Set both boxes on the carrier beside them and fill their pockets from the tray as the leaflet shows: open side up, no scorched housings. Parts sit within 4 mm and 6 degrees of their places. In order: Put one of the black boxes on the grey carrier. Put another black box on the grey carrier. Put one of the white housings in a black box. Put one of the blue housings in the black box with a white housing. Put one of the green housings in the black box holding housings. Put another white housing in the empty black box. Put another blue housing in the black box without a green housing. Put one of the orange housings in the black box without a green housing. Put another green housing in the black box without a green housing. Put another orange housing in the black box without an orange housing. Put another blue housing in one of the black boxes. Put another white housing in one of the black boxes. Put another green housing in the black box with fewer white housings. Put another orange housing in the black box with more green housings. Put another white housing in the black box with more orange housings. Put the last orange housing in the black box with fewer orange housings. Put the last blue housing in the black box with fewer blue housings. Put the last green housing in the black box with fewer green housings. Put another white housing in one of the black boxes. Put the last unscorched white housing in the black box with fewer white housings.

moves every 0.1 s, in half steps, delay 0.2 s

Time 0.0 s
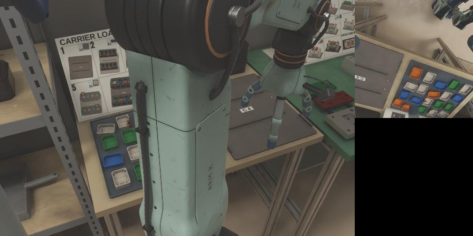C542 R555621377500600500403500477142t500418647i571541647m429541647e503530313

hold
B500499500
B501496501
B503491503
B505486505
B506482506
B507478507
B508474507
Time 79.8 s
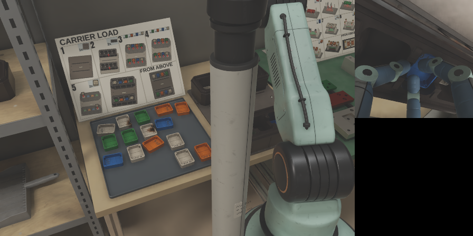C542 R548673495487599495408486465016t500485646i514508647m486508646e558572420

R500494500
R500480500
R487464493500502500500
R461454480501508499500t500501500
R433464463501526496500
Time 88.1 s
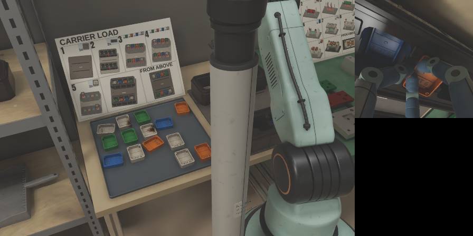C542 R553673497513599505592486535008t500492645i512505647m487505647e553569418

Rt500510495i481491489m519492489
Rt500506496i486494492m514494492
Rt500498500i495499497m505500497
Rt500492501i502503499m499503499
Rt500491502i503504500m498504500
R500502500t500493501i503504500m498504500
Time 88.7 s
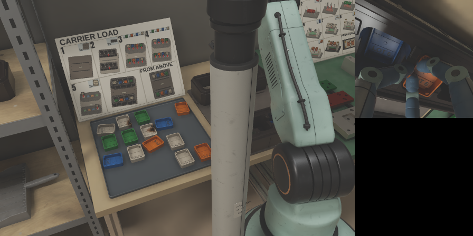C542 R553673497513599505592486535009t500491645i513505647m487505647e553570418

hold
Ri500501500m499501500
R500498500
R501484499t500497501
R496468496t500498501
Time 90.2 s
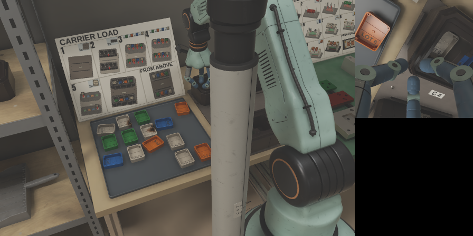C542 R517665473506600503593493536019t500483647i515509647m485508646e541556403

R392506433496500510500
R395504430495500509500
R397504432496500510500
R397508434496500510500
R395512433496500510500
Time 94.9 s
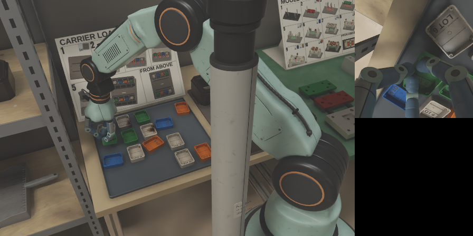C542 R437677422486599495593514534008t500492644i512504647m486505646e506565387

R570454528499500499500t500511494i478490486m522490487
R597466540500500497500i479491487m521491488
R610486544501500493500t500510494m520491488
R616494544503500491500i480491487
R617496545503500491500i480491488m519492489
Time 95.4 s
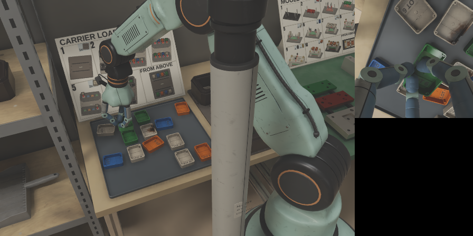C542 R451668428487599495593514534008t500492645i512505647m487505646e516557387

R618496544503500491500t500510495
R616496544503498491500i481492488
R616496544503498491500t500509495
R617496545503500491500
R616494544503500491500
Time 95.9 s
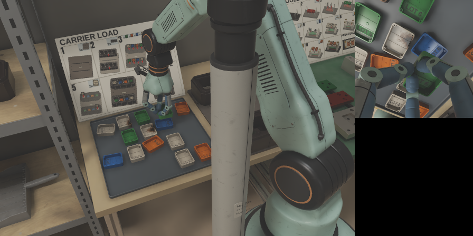C542 R482666440493600498594508535008t500492645i512505647m487505646e531550389

R613492544503500491500
R611494543503500491500
R613496544503500491500
R613494544503498491500
R613494544504498490500
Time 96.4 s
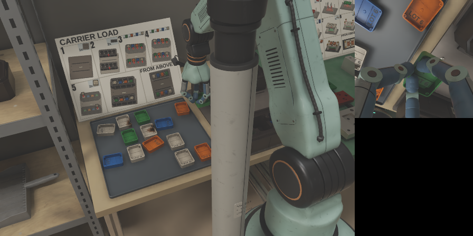C542 R517665453500600500594500535008t500492645i512505647m487505646e543546391

R611496546504500490500
R611498548503500491500
R613498550503500491500
R610498553503500491500
R592496572504500493500
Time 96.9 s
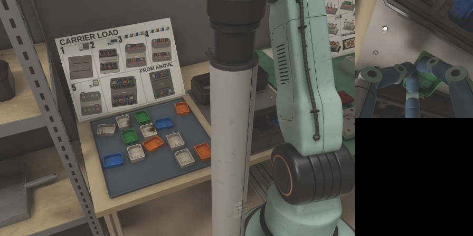C542 R548663465506600502593493535008t500492645i513505647m487505646e552547395

R573496592504500493500
R545498607503498491500
R521502611
R505508602503500497500
R500512581
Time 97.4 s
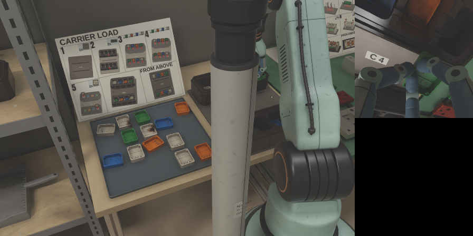C542 R568662488512599504592487536008t500492645i512505647m487505646e560556407

R500516552
R501518525
R500512508
hold
hold
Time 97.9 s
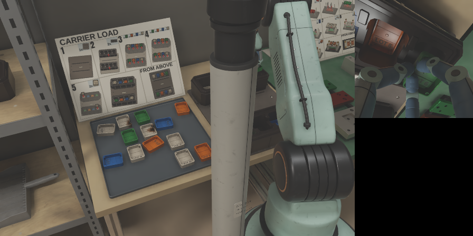C542 R569666503513599504593487535008t500492645i512505647m487505646e561571419

R497516500
R497530500
R499532501
R501524501
R500514500
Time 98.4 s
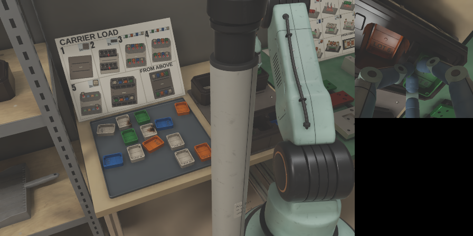C542 R568670503513599505592486535008t500492645i512505647m487505646e560572420

hold
R500500500
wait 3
Rt500508496i483493490m517493491
Rt500501498i491497494m510497495
Rt500494501i499502499m502502499
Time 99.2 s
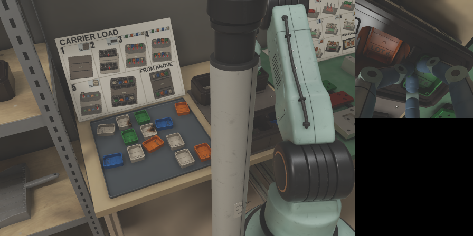C542 R569673503513599505592486535008t500492645i512505647m487505646e560574421

Rt500492502i502504500m499504500
Rt500492502i502504500m498504500
Rt500496501i502503500m498504500
R500492500m499501500
R500478500t500498500i501500500
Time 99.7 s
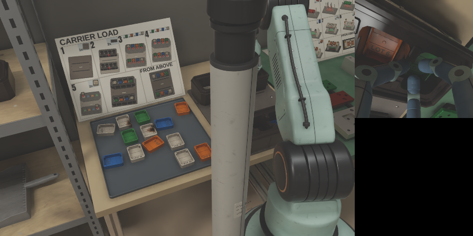C542 R569673503513599505592486535017t500484646i514508647m486508646e560574421

R481462491t500499500
R453454471
R423464456499502504500t500501500
R404484447496506510500
R394500443493508513500
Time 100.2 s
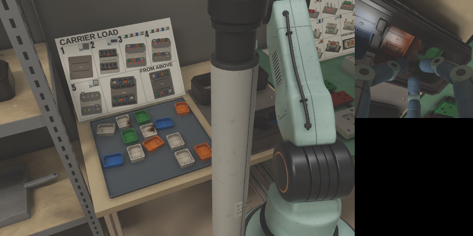C542 R562665500512599505593486535020t500482646i515509647m485509646e558569418

R395504441492508514500
R394504440493508516500
R393504442496508516500
R390504442496508516500
R391500440495506517500
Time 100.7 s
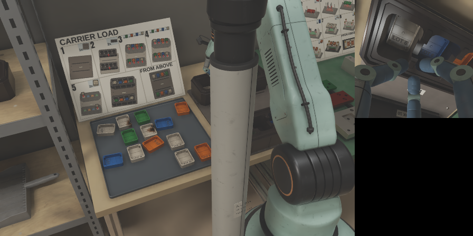C542 R533664484501600500596499529019t500483646i515509647m485509646e549560410

R394506440493506516500
R397518443495508514500
R415536452497506511500
R441554469499502507500
R469556484
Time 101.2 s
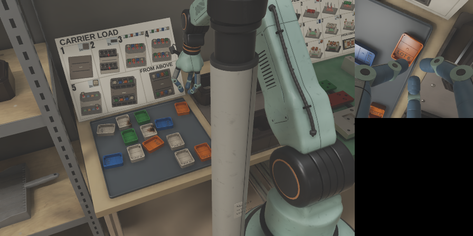C542 R504667468488599497597512522019t500483646i515509647m485509646e540557403

R487540493
R497522497
R500508500
hold
hold
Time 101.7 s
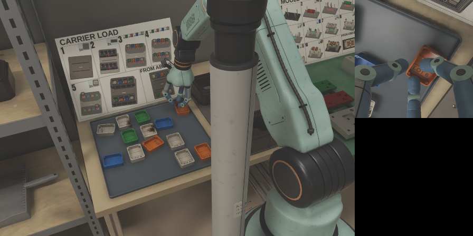C542 R498677465486599497597514522019t500483646i515509647m485509646e535561405

hold
R500508500t500499500i501501500m499500500
R500518500
R500526500
R501526501t500499500
R501520501
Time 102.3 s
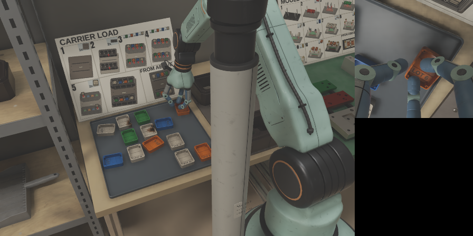C542 R498680465486599497596515522020t500482646i516509647m485509646e535562406

R500514500
hold
R500504500
Rm498501501
Ri501500501
Rt500505500i498498501m502499501
Ri497498501
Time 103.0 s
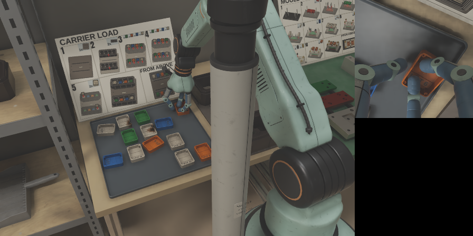C542 R498684465486599497596514522019t500481646i515509646m486508646e534564408

Rt500505500i496498500m503498501
Rt500505500i500499500m499500500
Rt500505500
Rt500504498i493496497m507496497
Rt500511493i482490489m518490490
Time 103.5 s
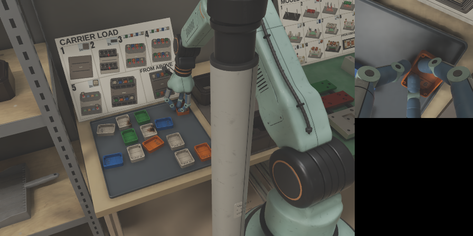C542 R498684465486599497596514522013t500487647i513508647m487508647e534564408

Rt500519487i473485480m527485481
Rt500521487i470484478m529484478
hold
R500500500t500519488
R500490500
R500478500
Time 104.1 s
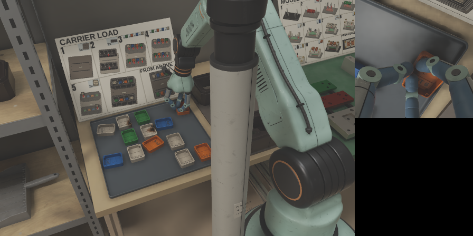C542 R498684465486599497596514522008t500491645i513504646m487504646e534564408

R500470500t500516490i473488481m526488481
R500470500t500511493i478491486m522491486
R499480501
hold
R500500500
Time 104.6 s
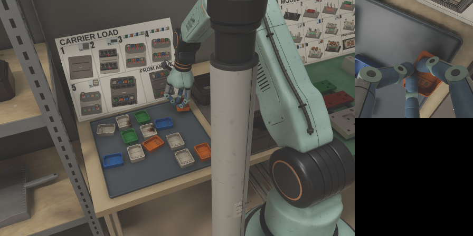C542 R498678465486599497596515522008t500491644i513504646m487504646e535561406

hold
R500498500t500511494i479492487m521492487
R501486499t500509495i481493489m519493489
R504470496t500508496i483494490m517493490
R520446491500500497500t500507496i484494491m516494491
R538430486501498493500i484495492m515495492
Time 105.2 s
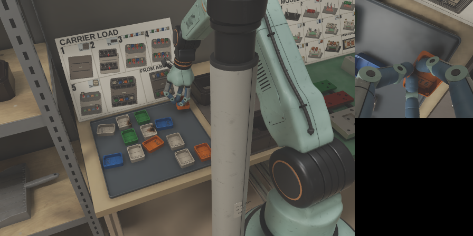C542 R498676465486599497596515522009t500491644i513504646m487504646e536560405

R567446476503496491500i484495491m516494491
R595472467503494489500t500509495i483494490m517494490
R608492462503492486500t500510495i481493489m519493489
R609500461502492483500m519492489
R609502458502492483500
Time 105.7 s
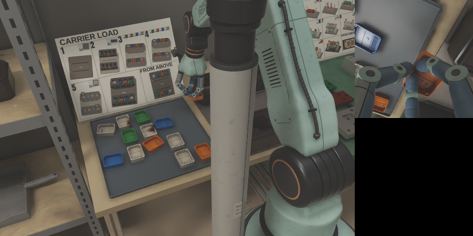C542 R512664460492600499596509525009t500490645i513504647m487504646e543549395

R608500454504492484500m519493489
R602498443504494484500
R595498433504494484500
R586498427503494486500
R579500426503494489500
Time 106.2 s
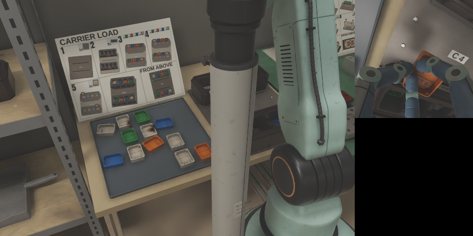C542 R541663447505600502595495531009t500491645i513504647m487504646e552541385

R565506435503496491500
R550512448
R530516468
R515516484
R506510494
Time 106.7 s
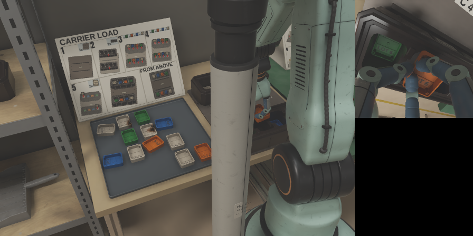C542 R561664430512599505593486535009t500491645i513504647m487504646e558535372

hold
hold
hold
R500516503
R499530501
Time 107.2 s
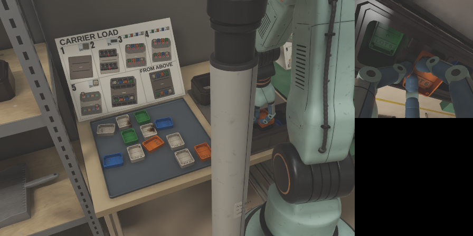C542 R563666427513599505593486535009t500491645i513504647m487504646e558535372

R500530500
R499522499
R499512499
hold
hold
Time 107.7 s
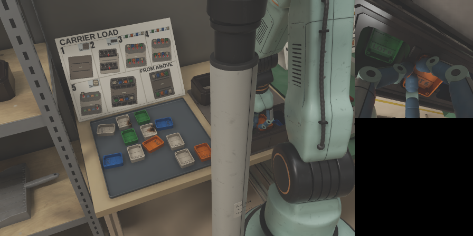C542 R562672428513599505593486535009t500491645i513504647m487504646e557537378

hold
Rt500508496i483494491m517494491
Rt500502499i490498495m509498495
Rt500495501i499503499m501503499
Rt500492502i502505500m498504500
Rt500492501m498504500
Rt500496501i502504500m498504500
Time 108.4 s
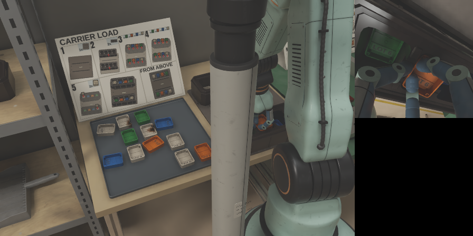C542 R562673428513599505593486535011t500488645i513505646m487506646e557537378

R500492500t500497501i501501500m499501500
R501478499
R486464495t500500501
R455454490500498500500t500501500
R420462482499488501500
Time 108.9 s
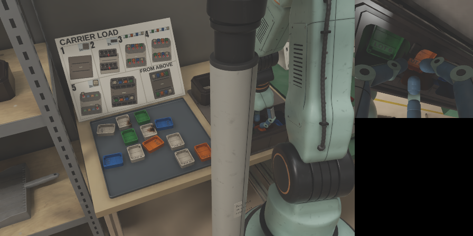C542 R562671427513599505593486535020t500482647i515509646m485509646e557536376

R396484475497474506500
R388502473496462507500
R388506473495454509500
R388506470493450510500
R385508467490448510500
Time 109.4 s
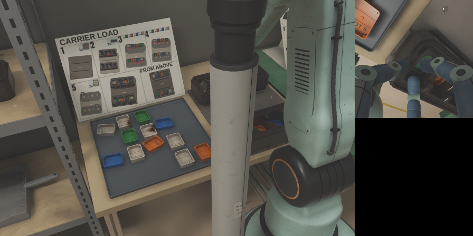C542 R538664422509599506583489554019t500483647i515509646m485509646e554534368

R383510469490448510500
R381510472489448509500
R381510472490448507500
R382514470490448507500
R382514470489448506500
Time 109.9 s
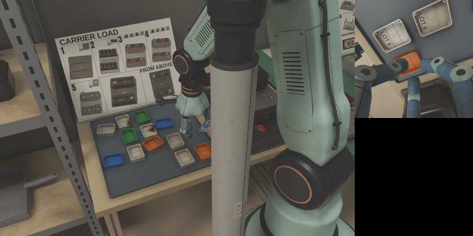C542 R507666414501600500549499587019t500483647i515509646m485509646e545536371

R381512472487446505500
R382508473489448503500
R382508473489448503500
R382510473489452503500
R386514474490460502500
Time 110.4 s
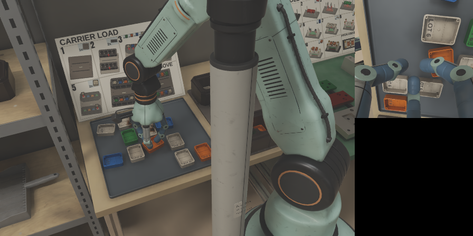C542 R475668406501600491503509600019t500483647i515509646m485509646e529544377

R400522477494472500500
R422532481
R450536486499496501500
R477532495
R493520499
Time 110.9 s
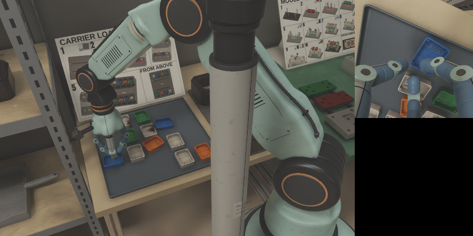C542 R450674400505599486477515596019t500483647i515509646m485509646e510557379

R500510500
hold
hold
hold
R500508500t500499499i501500500m499500500
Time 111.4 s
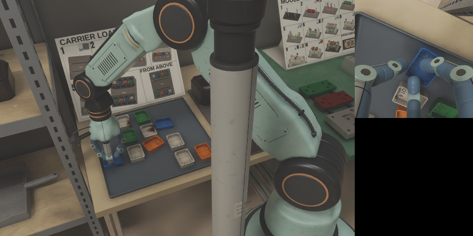C542 R448678399504599486477515596019t500483647i515509646m485509646e506560380

R500516500
R503526500t500499500
R503532500
R503526500
R500514500
hold
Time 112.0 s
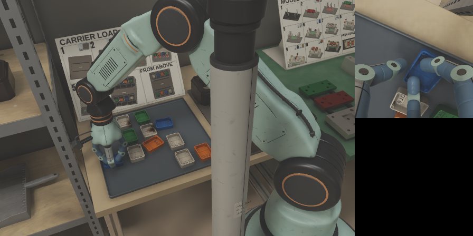C542 R448683399504599485477515596021t500482646i516509646m484509646e505563381

Rm498501501
Ri502501501m498502502
Ri503502502m497502502
Rt500505500i498499501m502499501
Rm503498501
Rt500505500i497498501
Rt500505500i501500500m499500500
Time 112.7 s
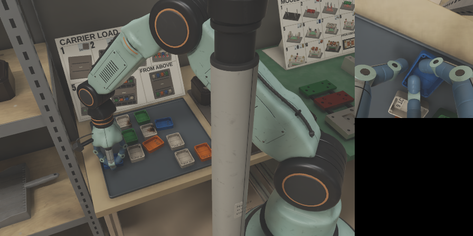C542 R448684399504599486477515596016t500484647i513508646m487508646e504563381

Rt500505500
Rt500505497i493496496m508496496
Rt500512492i482489489m518489489
Rt500520487i473484481m528484481
Rt500522486i470483478m530483478
hold
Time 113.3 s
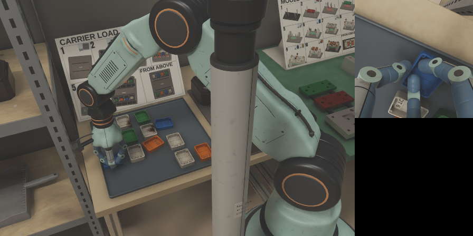C542 R448684399504599486477515596012t500488646i513507647m487507647e504563381

R500502500t500520487
R500490500
R500476500
R500470500
R500470500
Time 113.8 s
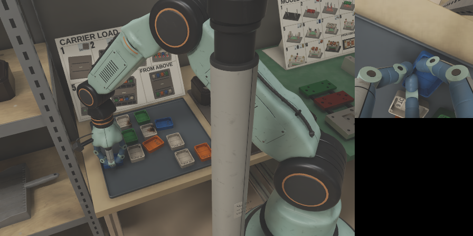C542 R448683399504599486477514596008t500491645i513504646m487504647e504563381

R500482497
R499494499
hold
hold
R506484503t500517490i472488480m528487480
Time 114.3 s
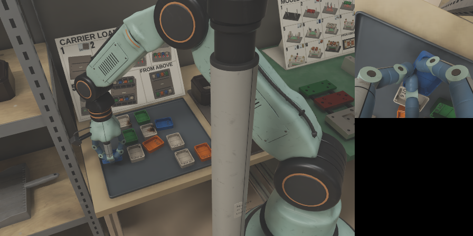C542 R448678399504599486477515596008t500491644i513504646m487504647e507560380

R516468510t500515491i474489483m526489482
R546462524501494501500t500513492i476490484m524490484
R577464541501486501500t500512493i478491486m523490486
R599472553504474501500t500511494i479491487m522491487
R607482558506464500500i479492488m521491487
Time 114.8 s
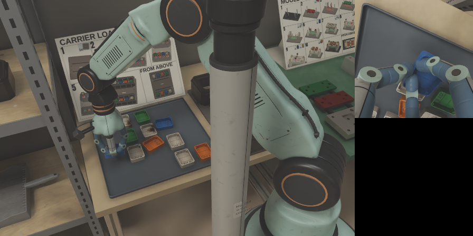C542 R453672401503599486475514596008t500491644i513504646m487504647e511556379

R610488561507458501500i480492488m520492488
R612492563506454503500t500510494
R612492563506452503500
R610492561507454504500i481492489
R607492558507454504500t500510495m519492489
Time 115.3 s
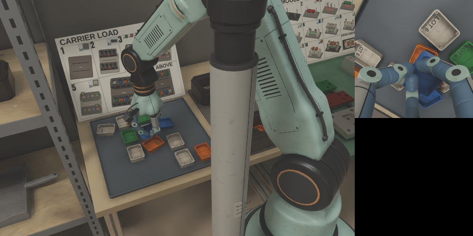C542 R481667417504600492445509583008t500491645i513504646m487504647e528546381

R609490560507452504500
R612490563507452504500
R616492561506454506500
R616492558504454504500
R614494557504454504500
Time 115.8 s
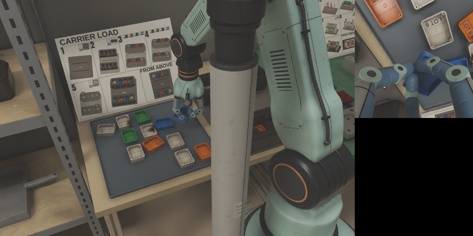C542 R511665433500600499415501552009t500491645i513504646m487504647e543541381

R616496558503454506500
R617498557503454506500
R616498553502454507500
R618498544500452506500
R622498523500454506500
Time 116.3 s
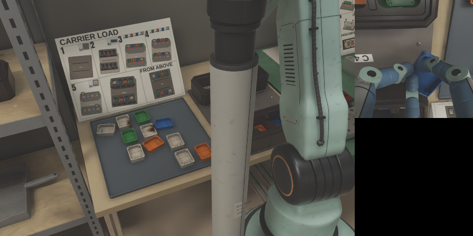C542 R542663449494600500401494512009t500491645i513504646m487504647e555541386

R623500493500456506500
R614500459500464506500
R599502434500472503500
R579506429500484500500
R560512441499494499500
